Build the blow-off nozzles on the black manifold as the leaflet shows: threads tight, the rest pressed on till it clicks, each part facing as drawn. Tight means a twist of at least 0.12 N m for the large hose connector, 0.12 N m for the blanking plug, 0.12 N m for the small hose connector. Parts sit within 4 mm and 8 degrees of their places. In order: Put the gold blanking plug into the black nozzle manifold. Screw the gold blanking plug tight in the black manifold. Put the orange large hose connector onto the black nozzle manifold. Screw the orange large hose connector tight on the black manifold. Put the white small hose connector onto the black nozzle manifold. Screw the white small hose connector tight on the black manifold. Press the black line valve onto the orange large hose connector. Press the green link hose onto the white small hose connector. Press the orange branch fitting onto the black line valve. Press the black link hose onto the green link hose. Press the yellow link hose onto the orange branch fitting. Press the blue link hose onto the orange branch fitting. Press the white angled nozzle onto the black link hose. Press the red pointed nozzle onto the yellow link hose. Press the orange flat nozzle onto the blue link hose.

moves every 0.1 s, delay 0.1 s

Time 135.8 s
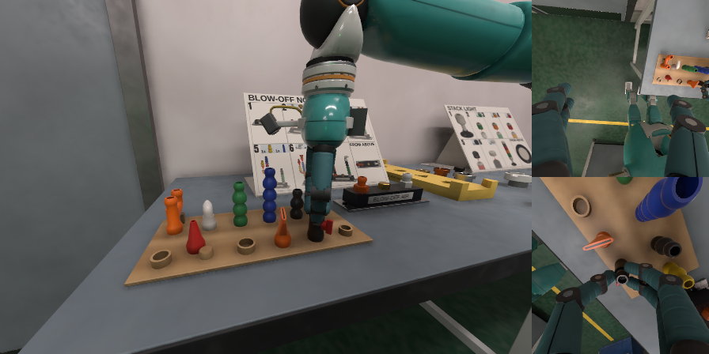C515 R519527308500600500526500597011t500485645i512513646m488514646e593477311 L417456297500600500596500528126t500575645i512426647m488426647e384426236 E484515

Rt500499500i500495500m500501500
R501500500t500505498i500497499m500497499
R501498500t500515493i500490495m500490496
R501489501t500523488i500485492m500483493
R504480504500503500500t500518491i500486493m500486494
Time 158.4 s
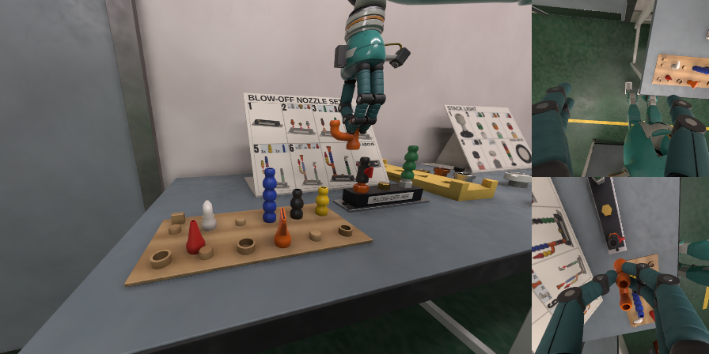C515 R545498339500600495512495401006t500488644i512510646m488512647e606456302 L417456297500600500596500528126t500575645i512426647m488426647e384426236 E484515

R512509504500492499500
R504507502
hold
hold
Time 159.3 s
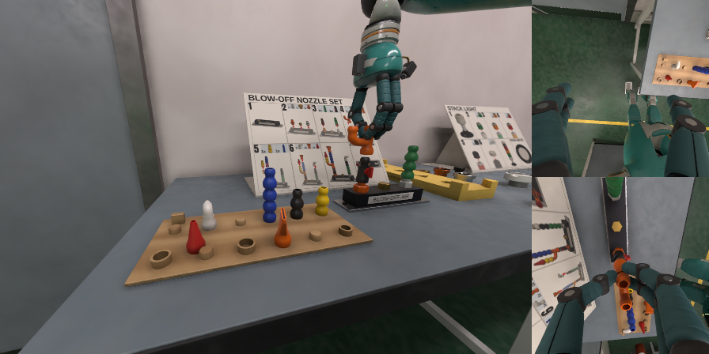C515 R552501342499600495524495403006t500488644i512510646m488512647e610457299 L417456297500600500596500528126t500575645i512426647m488426647e384426236 E484515

R500503501499504503500
R500503501
R500504500
R500506500
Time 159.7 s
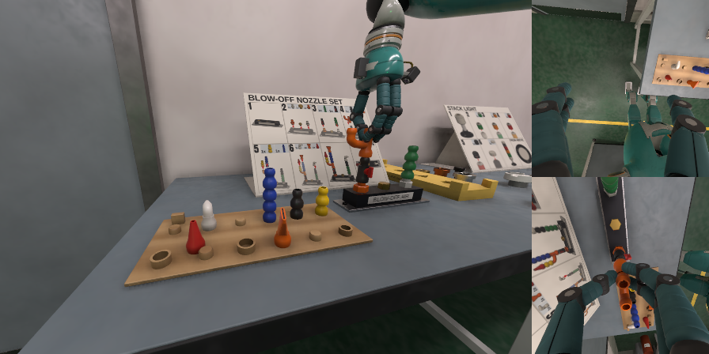C515 R552503342495600493519495402006t500488644i512510646m488512647e611458299 L417456297500600500596500528126t500575645i512426647m488426647e384426236 E484515

R500506500
R500506500
R500506500
R500506500
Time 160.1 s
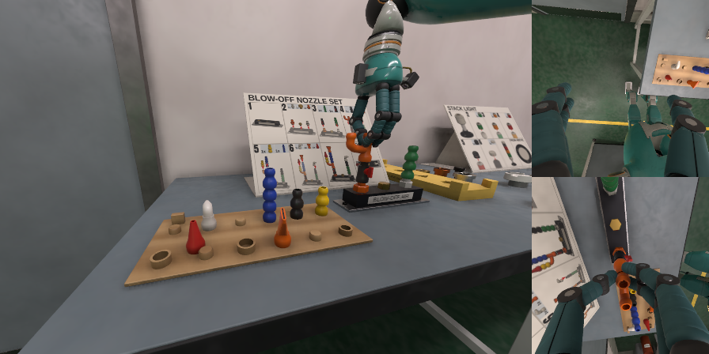C515 R552505342495600493519495402006t500488644i512510646m488512647e612459298 L417456297500600500596500528126t500575645i512426647m488426647e384426236 E484515

R501507500
R500500500
hold
hold
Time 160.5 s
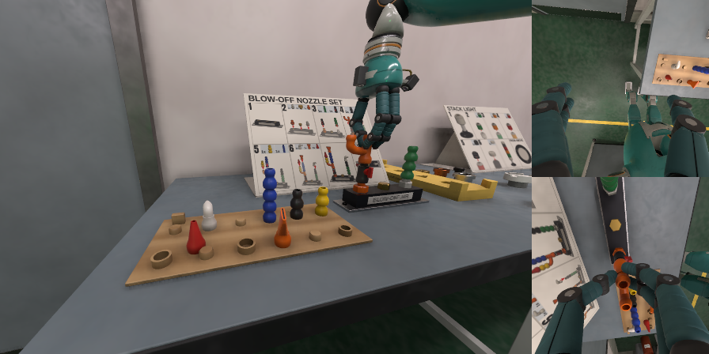C515 R552506342495600494519495402006t500488644i512510646m488512647e612459299 L417457297500600500596500528126t500575645i512426647m488426647e384426236 E484515

hold
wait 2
R500499500t500519490i500485493m500480490
Rt500518491i500485494m500481491
hold
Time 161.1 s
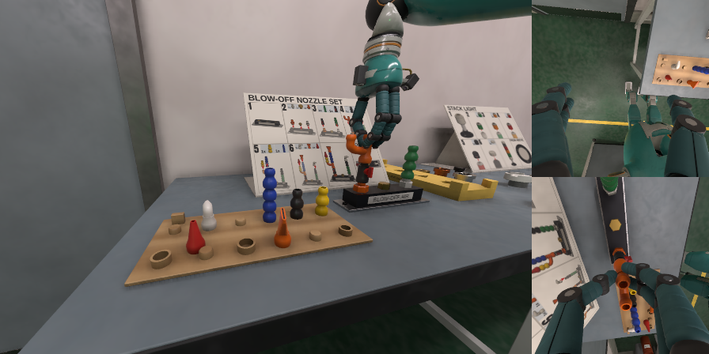C515 R552505342495600493519494402006t500488644i512510646m488512647e612459298 L417456297500600500596500528126t500575645i512426647m488426647e384426236 E484515

hold
R500499500
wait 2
Rt500510496i500493497m500490496
R500500501t500500499i500499500m500499500
Rt500499500i500502500m500502500
Rt500497500i500503500m500503500
Rt500497500i500503500m500503500
R500498500t500491500i500510499m500508499
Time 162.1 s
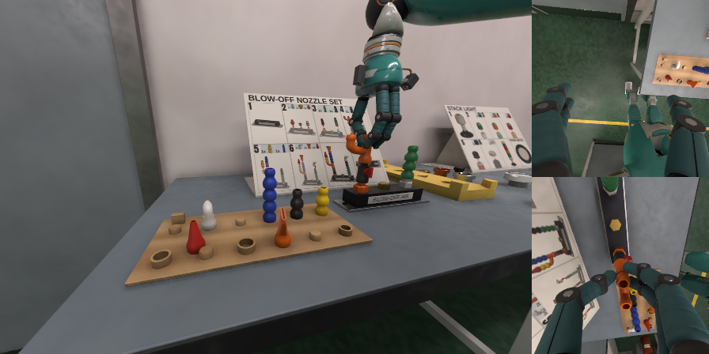C515 R552505342495600494519495402010t500486645i512512647m488514647e612459298 L417456297500600500596500528126t500575645i512426647m488426647e384426236 E484515

R500487500t500489500i500516499m500513499
R499474499500501500500t500491501i500513500m500511499
R489470494500504499500i500507501m500506500
R476474488500507499500m500501500
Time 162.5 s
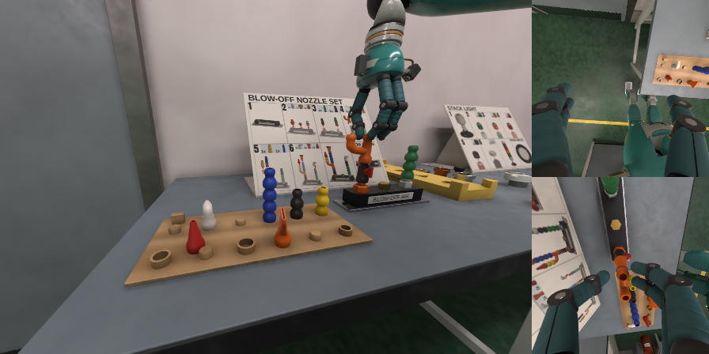C515 R552499342495600494519495402032t500476645i512524646m488525646e611457299 L417456297500600500596500528126t500575645i512426647m488426647e384426236 E484515

R465494484501511498500t500499500
R459515481501514498500i500499500
R456524481501515498500e480507515
R456525482501516498500e476506516
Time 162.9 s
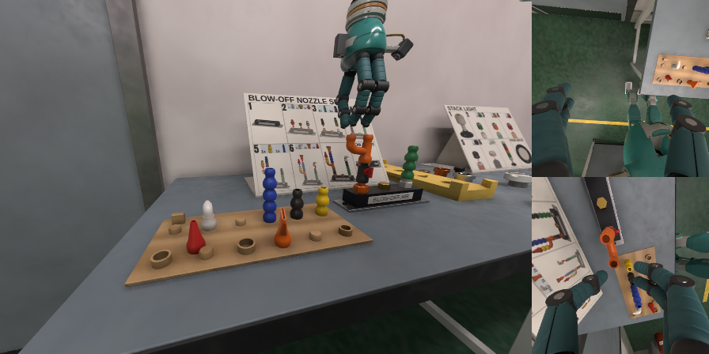C515 R538496335497600496503496400035t500474646i512526647m488526646e604457304 L417456297500600500596500528126t500575645i512426647m488426647e384426236 E484515

R458527483502516498500
R462529484502515499500
R472530488502513499500
R483531492501511499500
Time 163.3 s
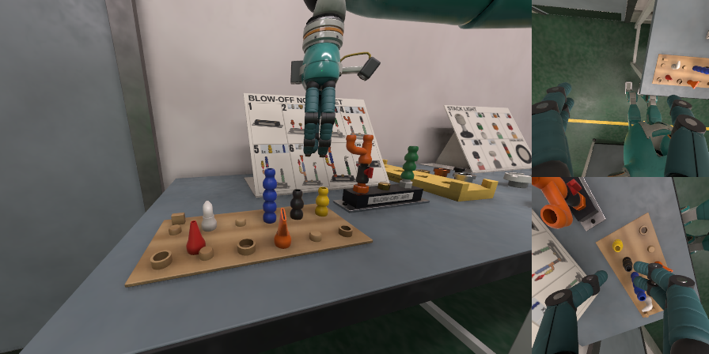C515 R520508328499600499479499402035t500474645i512526647m488526646e592462311 L417457297500600500596500528126t500575645i512426647m488426647e384426236 E484515

R492526496
R498519498
R500510500
R500503500
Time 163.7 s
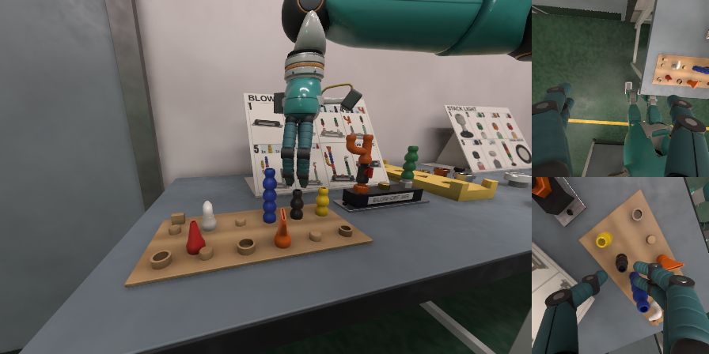C515 R515520325500600500470500405035t500474645i512526647m488526646e589467313 L417457297500600500596500528126t500575645i512426647m488426647e384426236 E484515

hold
hold
R499508500500501500500
R499516500
R500520500
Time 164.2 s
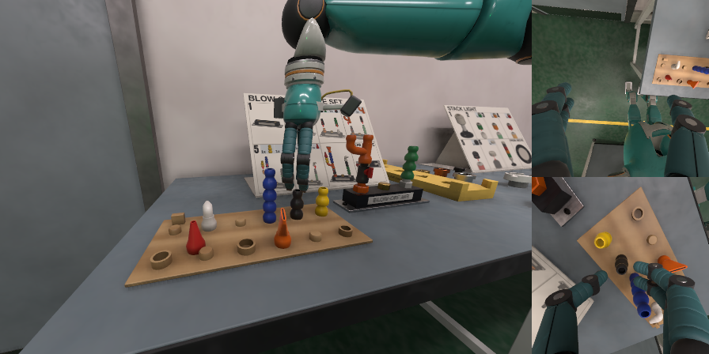C515 R515522325500600500469500405035t500474645i512526647m488526646e589468313 L417457297500600500596500528126t500575645i512426647m488426647e384426236 E484515

R501519500
R500515499
R500510499
R500505500
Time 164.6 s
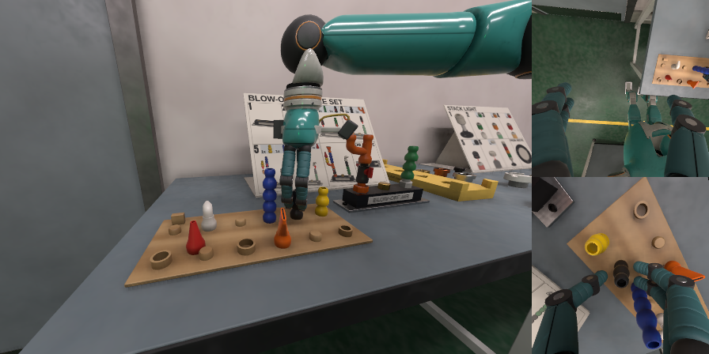C515 R515530325500600500469500405035t500474645i512526647m488526646e589472313 L417457297500600500596500528126t500575645i512426647m488426647e384426236 E484515

R500502500
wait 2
Rt500504500i500495500m500496500
Rt500505500
R499500500t500505500i500495500m500496500
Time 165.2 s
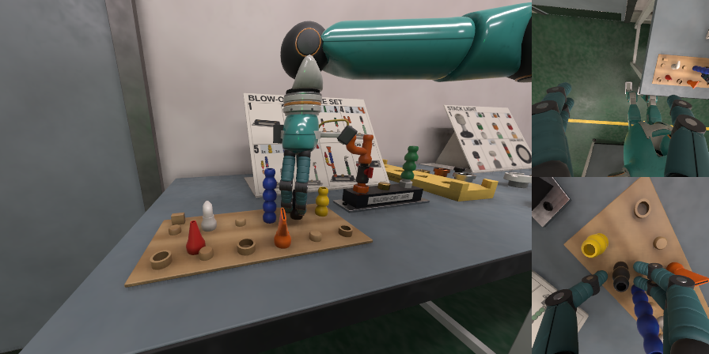C515 R515531325500600500469500405034t500474645i512525647m488525646e589473313 L417457297500600500596500528126t500575645i512426647m488426647e384426236 E484515

Rt500505500i500494500m500496500
Rt500505500i500495500m500496500
Rt500505500i500494500m500496500
Rt500505500i500494500m500496500
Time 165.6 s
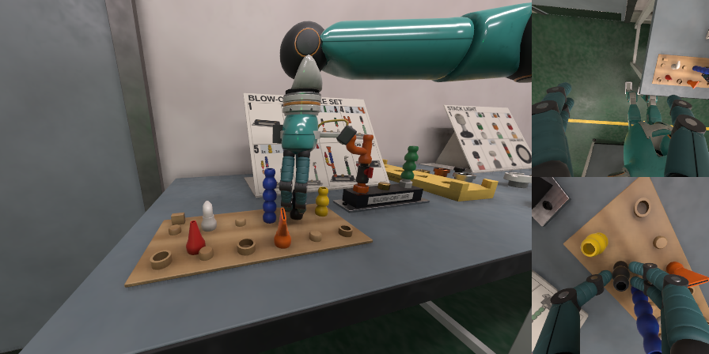C515 R515531325500600500469500405022t500480645i512518647m488521646e589473313 L417457297500600500596500528126t500575645i512426647m488426647e384426236 E484515

Rt500499500i500499500m500496501
Rm500496500
Rt500499499m500495500
R500499500m500494499
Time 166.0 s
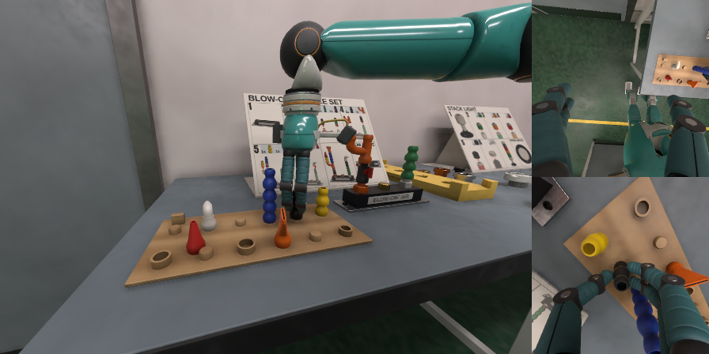C515 R515531325500600500469500405019t500481646i512517647m488517647e589473313 L417457297500600500596500528126t500575645i512426647m488426647e384426236 E484515

R500488501t500511497i500491497m500494498
R501475501t500519492i500485494m500489495
R501462501t500524489i500482492m500485493e500478500
R500454500t500518492i500486494m500487494
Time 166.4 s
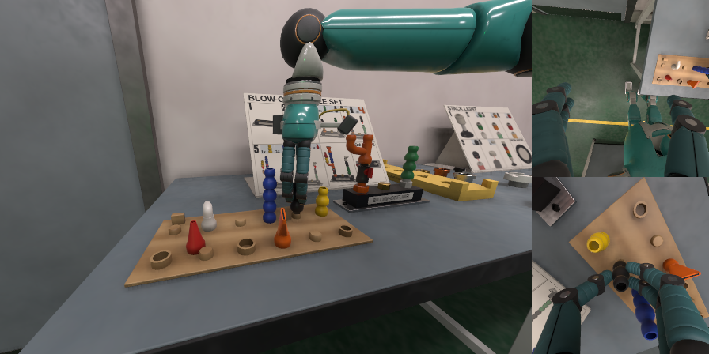C515 R515526325500600500469500405015t500482645i512515647m488514647e589471313 L417457297500600500596500528126t500575645i512426647m488426647e384426236 E484515

R500449500t500517493m500487495
R504448501i500486495
R516451506
R529459511499500500500t500518492i500485494m500486494
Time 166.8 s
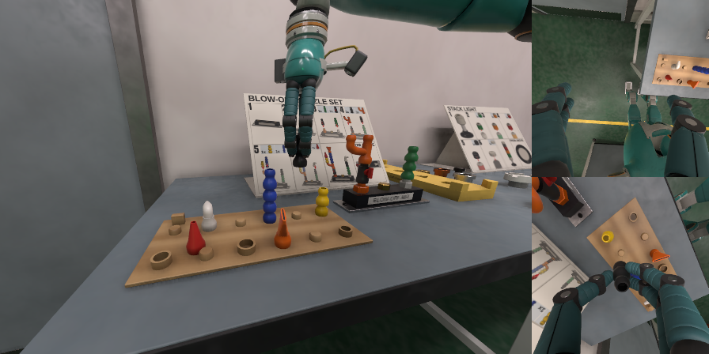C515 R516504326500600500469500405014t500483645i512515646m488514646e588460313 L417457297500600500596500528126t500575645i512426647m488426647e384426236 E484515

R539474515t500517493i500486495m500487495
R546487517499500500500e531491482
R550494517499500500500
R552495516499500500500
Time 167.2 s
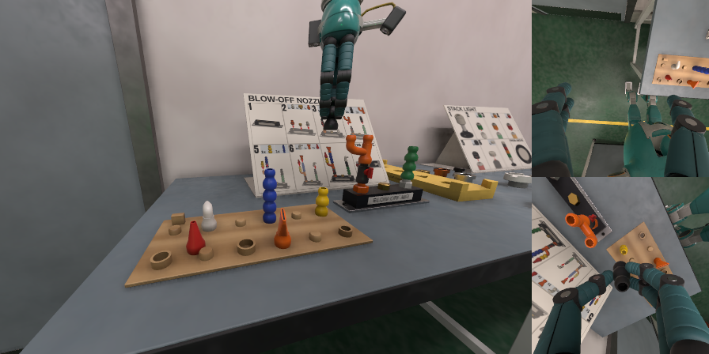C515 R532491332499600499469499405014t500483645i512515646m488514646e599454307 L417457297500600500596500528126t500575645i512426647m488426647e384426236 E484515

R552496516499500500500
R552497516
R551497517499500500500
R550497517
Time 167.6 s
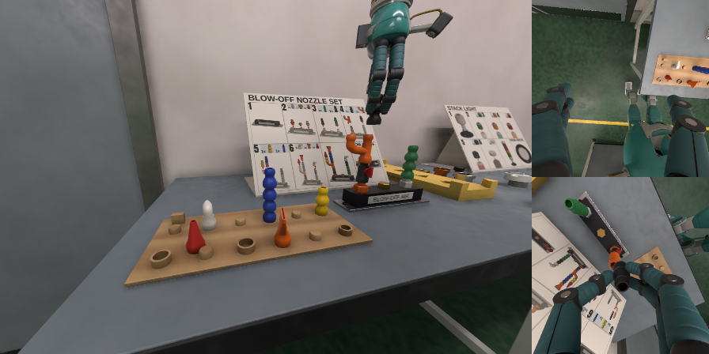C515 R555489339499600497469497405014t500483645i512515646m488514646e612453297 L417456297500600500596500528126t500575645i512426647m488426647e384426236 E484515

R548499518
R545502517500500500500e510496488
R535511513499500500500
R523520508
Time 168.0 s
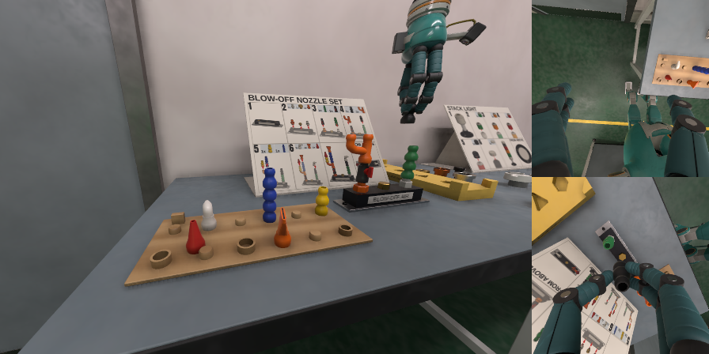C515 R576489347498600496469495405014t500483645i512515646m488514646e618452290 L417456297500600500596500528126t500575645i512426647m488426647e384426236 E484515

R511522504
R503517503
R500509501i500486494
R500503500
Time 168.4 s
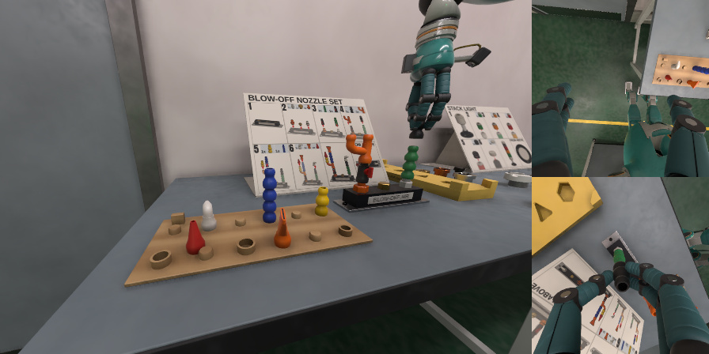C515 R582497349498600495469495405014t500483645i512514646m488514646e620453289 L417457297500600500596500528126t500575645i512426647m488426647e384426236 E484515

R500500500
hold
hold
R500502500
R500503500501500501500
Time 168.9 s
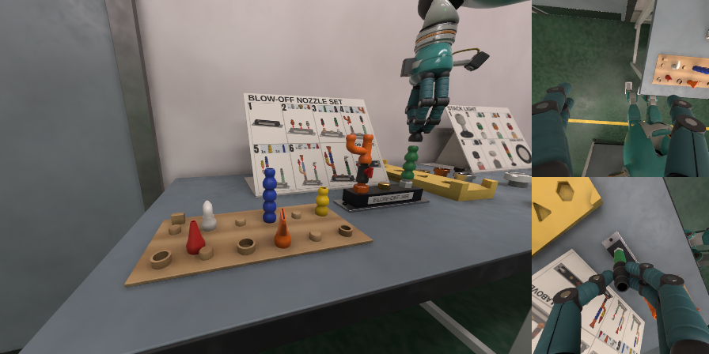C515 R582498349498600495469495405014t500483645i512514646m488514646e620454288 L417457297500600500596500528126t500575645i512426647m488426647e384426236 E484515

R500504499
R499503499501500501500
R499504500
R500505500
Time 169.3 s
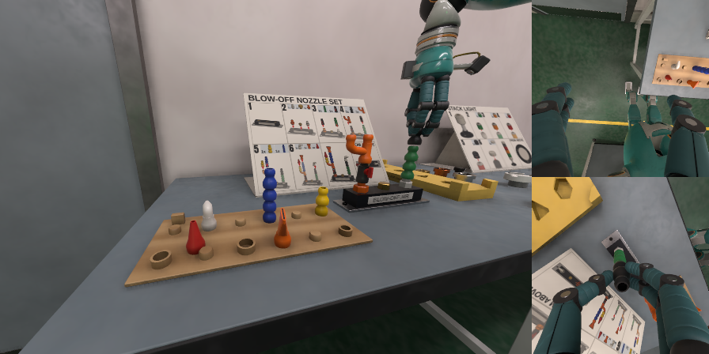C515 R582500349497600497469496405014t500483645i512514646m488514646e621454287 L417457297500600500596500528126t500575645i512426647m488426647e384426236 E484515

R501505500
R500505500
R500506500
R500507500
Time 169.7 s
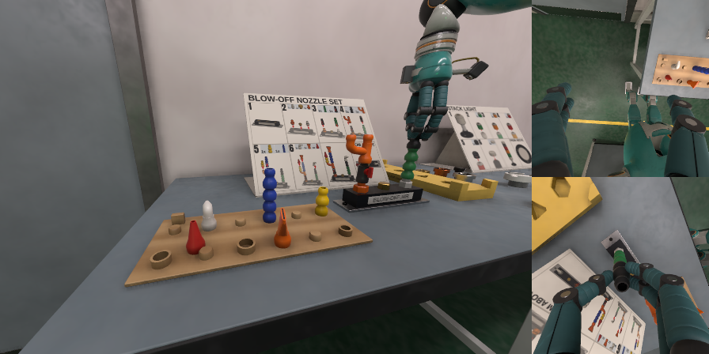C515 R582502349497600497469496405014t500483645i512514646m488514646e621454287 L417457297500600500596500528126t500575645i512426647m488426647e384426236 E484515

R500506500
R500506500i500485494m500486494
R500507500t500520491i500484493m500484493
R500500500t500523489i500481492m500481492
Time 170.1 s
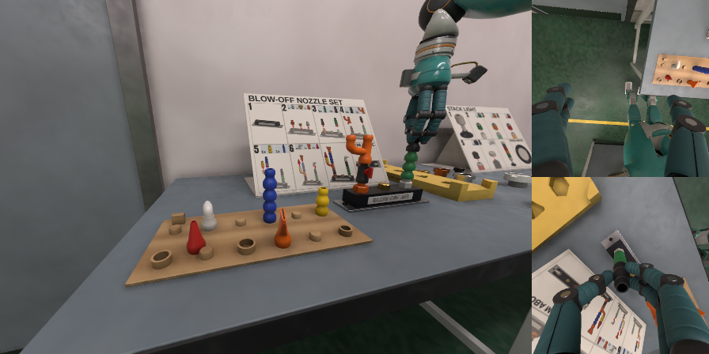C515 R582504349497600497469497405014t500483645i512514646m488514646e622454287 L417457297500600500596500528126t500575645i512426647m488426647e384426236 E484515

hold
hold
hold
hold
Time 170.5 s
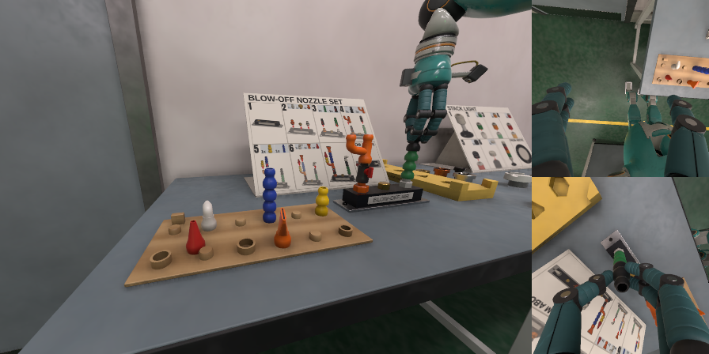C515 R582503349497600497469496405014t500483645i512514646m488514646e622454287 L417457297500600500596500528126t500575645i512426647m488426647e384426236 E484515

hold
R500500500t500519493i500485494m500485494
R500499500t500516494i500487495m500487495
hold
hold
R500499500
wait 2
R500500500t500509497i500493497m500493497
Rt500500499i500499500m500499500
Rt500498500i500501500m500502500
Rt500497500i500503500m500503500
Rt500497500i500504500m500504500
R501499500t500492500i500510500m500509500
R500489500t500492500i500512500m500512500
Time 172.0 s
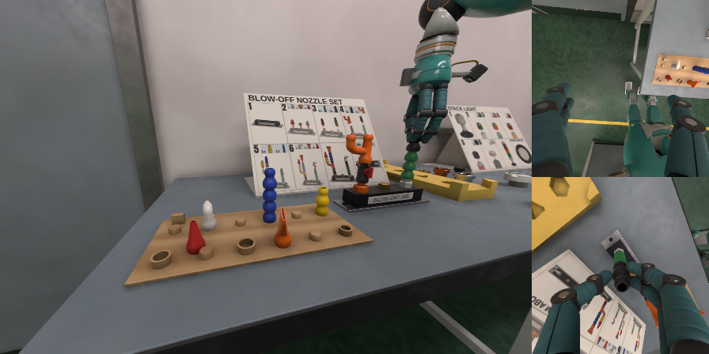C515 R582503349497600497469496405020t500480645i512517646m488517647e622454287 L417457297500600500596500528126t500575645i512426647m488426647e384426236 E484515

R498478500500501500500i500509500m500509500
R487472496500506499500m500505500
R475473490500511499500i500501500
R464483486500516499500
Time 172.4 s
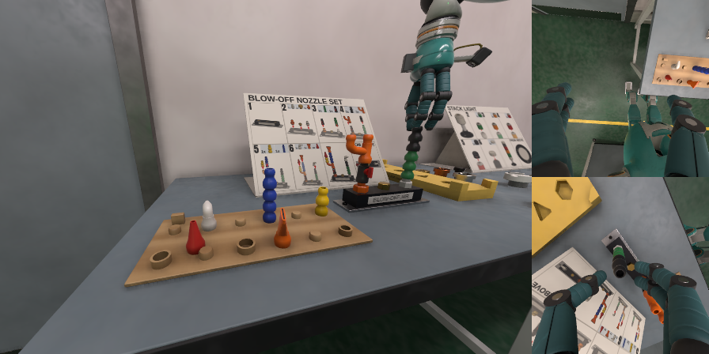C515 R580495348497600497465496406038t500472645i512528647m488527647e620453288 L417456297500600500596500528126t500575645i512426647m488426647e384426236 E484515

R457495483500520499500
R454500482500521500500
R455500483500521500500e486500514
R455501483499521500500e482499517
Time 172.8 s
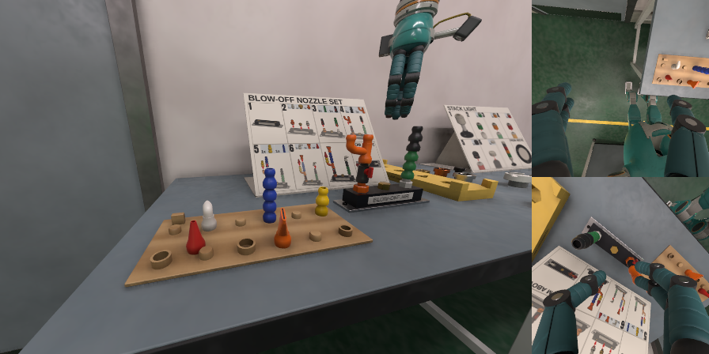C515 R562491341498600499441498419039t500472645i512528647m488528647e616453293 L417457297500600500596500528126t500575645i512426647m488426647e384426236 E484515

R455503483499522500500e480501518
R455505482500522499500e478502519
R456509483500521499500e476502519
R461518485500521500500e477506517
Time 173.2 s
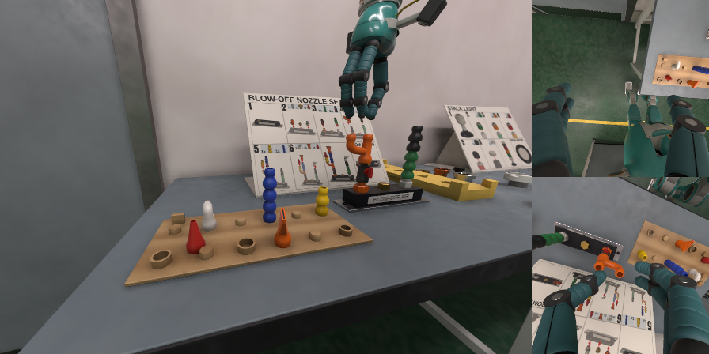C515 R542492333499600499418498442039t500472645i512528647m488528647e607453301 L417456297500600500596500528126t500575645i512426647m488426647e384426236 E484515

R468530488500521500500
R480539492501520500500
R491542496501517500500
R498538499500510500500
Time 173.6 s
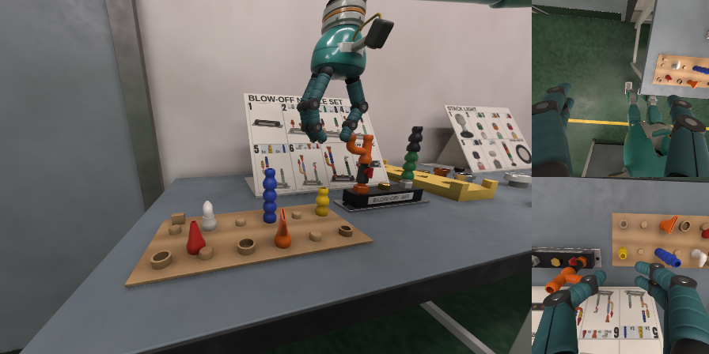C515 R529504328500600500404500470039t500472645i512528647m488528647e599458307 L417457297500600500596500528126t500575645i512426647m488426647e384426236 E484515

R500532500
R500524501
R500516501
R500508500
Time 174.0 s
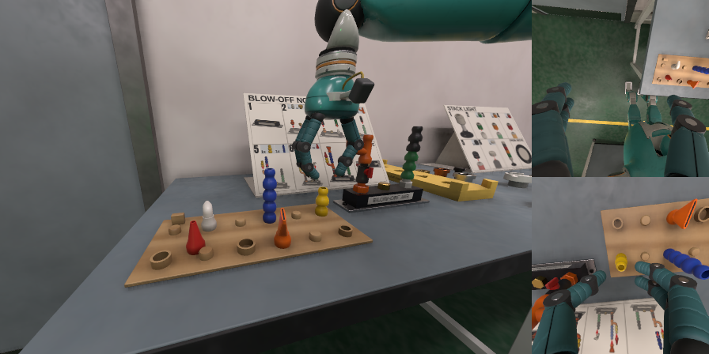C515 R528518328500600500402500479039t500472645i512528647m488528647e600464308 L417457297500600500596500528126t500575645i512426647m488426647e384426236 E484515

hold
hold
hold
R500508501t500502500i500498500m500498500
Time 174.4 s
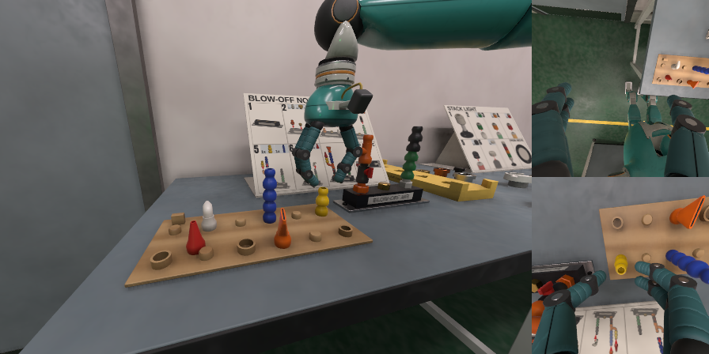C515 R528520328500600500402500479039t500472645i512528647m488528647e600465308 L417457297500600500596500528126t500575645i512426647m488426647e384426236 E484515

R500516501t500506499i500495499m500495499
R500520501t500502500i500498500m500498500
R500519501t500506499i500495499m500495499e500505500
R500515500t500498500i500501500m500501500
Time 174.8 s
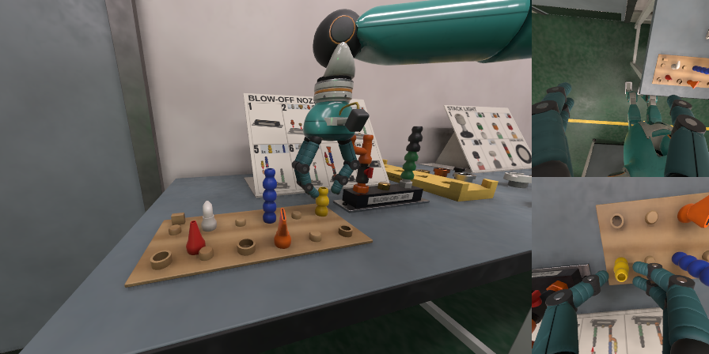C515 R528527328500600500402500479033t500475645i512525646m488525646e600468308 L417457297500600500596500528126t500575645i512426647m488426647e384426236 E484515

R500510500
Rt500497501
hold
R501500500
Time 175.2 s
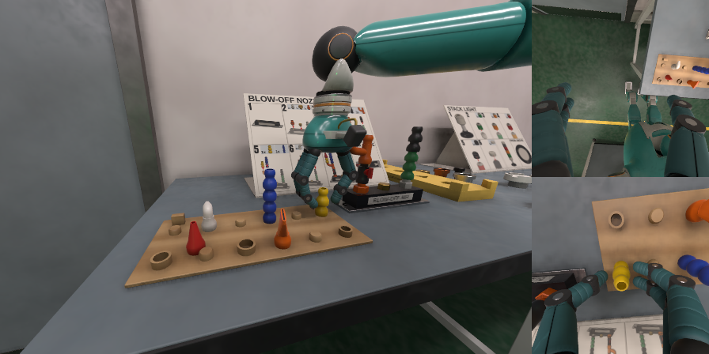C515 R528531328500600500402500479034t500474645i512525646m488525646e600469308 L417457297500600500596500528126t500575645i512426647m488426647e384426236 E484515

hold
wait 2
Rt500505500i500496501m500496501
R500501500
Rt500505500i500496500m500496500
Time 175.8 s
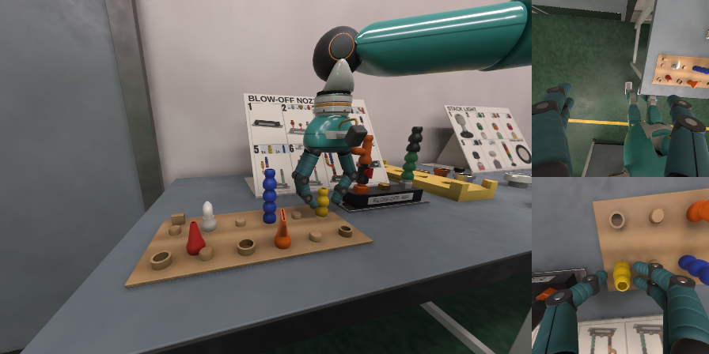C515 R528531328500600500402500479034t500474646i512525646m488525646e600469308 L417457297500600500596500528126t500575645i512426647m488426647e384426236 E484515

R499501501t500505500i500494500m500494500
Rt500505500i500494500m500494500
R500500500t500505500
Rt500505500i500494500m500494500
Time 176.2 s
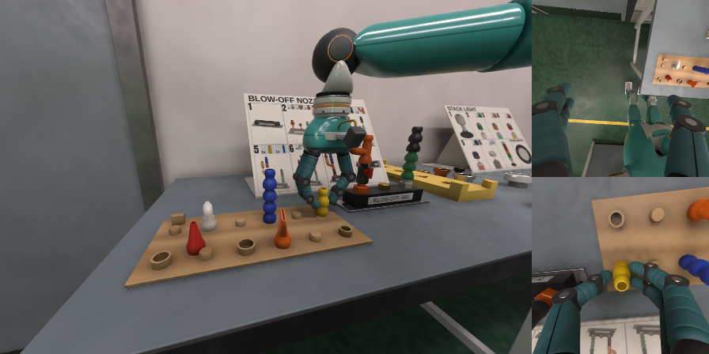C515 R528532329500600500402500479021t500481646i512519647m488519647e600470308 L417457297500600500596500528126t500575645i512426647m488426647e384426236 E484515

Rt500500499i500499500m500494500
Rt500500499m500497499
Rt500511496i500491497m500493497
R500494500t500521492i500485494m500488495
